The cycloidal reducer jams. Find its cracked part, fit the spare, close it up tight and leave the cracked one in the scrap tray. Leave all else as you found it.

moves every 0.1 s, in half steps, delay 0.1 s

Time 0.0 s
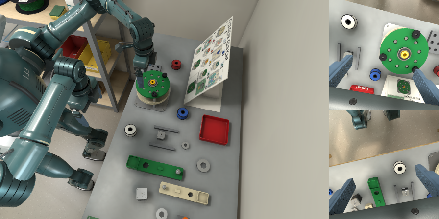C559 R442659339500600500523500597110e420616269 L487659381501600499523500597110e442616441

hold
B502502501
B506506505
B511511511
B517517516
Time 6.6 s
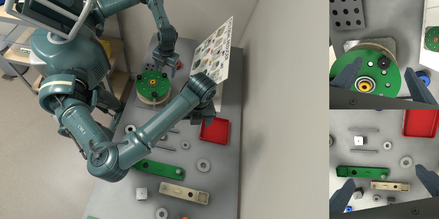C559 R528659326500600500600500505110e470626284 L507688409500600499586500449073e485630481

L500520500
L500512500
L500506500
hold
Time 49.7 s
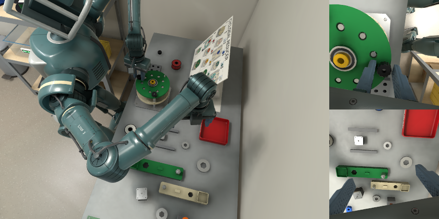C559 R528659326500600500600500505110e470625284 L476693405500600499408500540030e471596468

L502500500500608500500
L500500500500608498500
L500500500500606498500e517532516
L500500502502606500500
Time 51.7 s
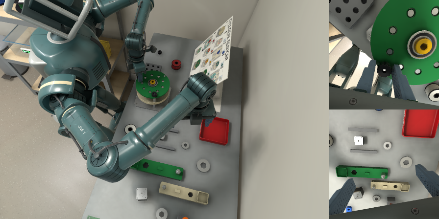C559 R528659326500600500600500505110e470626284 L476693405500600499524499403030e485626480

L500502500500608500500e504516503
L500500500500608500500
L500500498500608500500
L500500500500606500500e502512500
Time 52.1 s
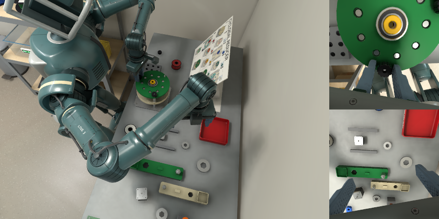C559 R528659326500600500600500505110e470626284 L476693405500600499445499417030e486630480

L500500500500608500500
L500500500500600500500
L500500500500562500500
hold
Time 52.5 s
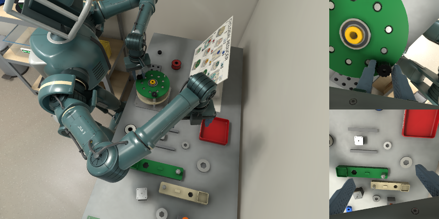C559 R528659326500600500600500505110e470626284 L476693405500600499402500482030e486634480

L500500500
L500500500500500500500
hold
L500500500500500500489
hold
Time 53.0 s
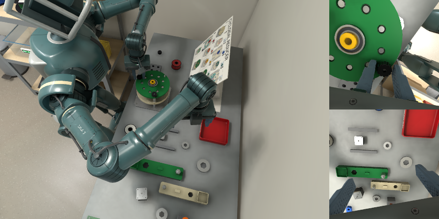C559 R528659326500600500600500505110e470626284 L476693405500600499400500491030e486634480

hold
hold
L500500500500492500500
L500500500500454500495e498488498
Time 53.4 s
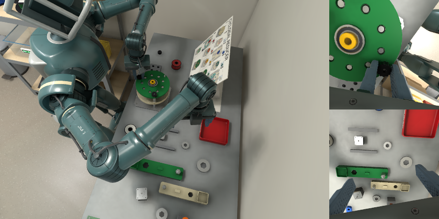C559 R528659326500600500600500505110e470626284 L476693405500600499400500490023e486634480

L500500500500414500500
L500500500500396500500
L500500500500392500500e496482499
L500500500500392500500
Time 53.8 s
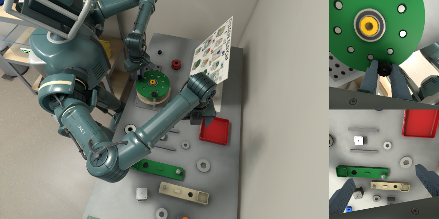C559 R528659326500600500600500505110e470625284 L476693405500600499426499432023e486632480

L502500500500392500500
L502500500500392500500e495478497
L502500500500392500500
L502500500500392500500
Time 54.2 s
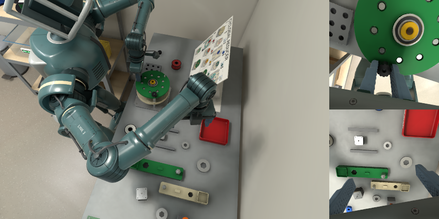C559 R528659326500600500600500505110e470626284 L476693405500600499500499400023e485627480

L502500500500392500500
L502500500500392500500e494478499
L502500500500392500500
L502500500500392500500e493476496
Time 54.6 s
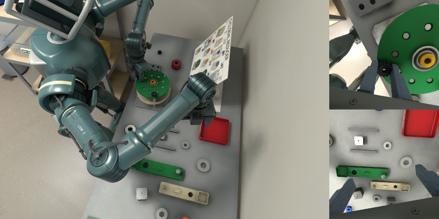C559 R528659326500600500600500505110e470626284 L476693405500600499573499432023e484623479

L502500500500392500500
L500500500500392500500
L500500500500392500500e491474494
L500500500500394500500
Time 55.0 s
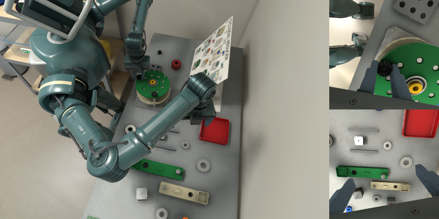C559 R528659326500600500600500505110e470626284 L476693405500600499600500508023e483619478

L500500500500394500500
L500500500500392500500e489472492
L500500500500392500500
L500500500500392500500e486468491
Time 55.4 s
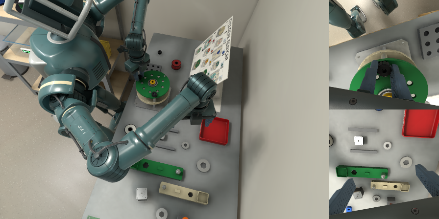C559 R528659326500600500600500505110e470626284 L476693405500600499562501579023e480613477

L500500500500392500500
L500500500500394500500
L500500500500394500500e482466486
L500500500500392500500
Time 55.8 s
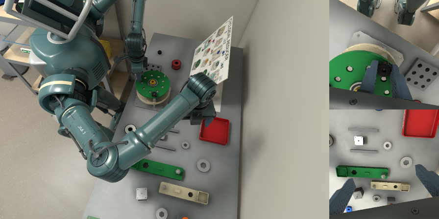C559 R528659326500600500600500505110e470626284 L476693405500600499485501599023e477607474

L500500500500392500500
L500500500500392500500e478464479
L500500500500400500510
L500500500500438500507
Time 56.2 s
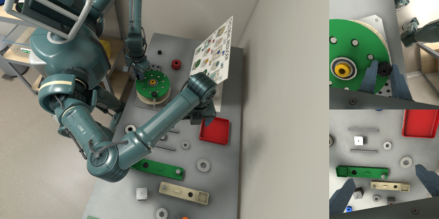C559 R528659326500600500600500505110e470626284 L476693405500600499417500556023e473599470

L500498500
hold
L500500500500500498500
hold
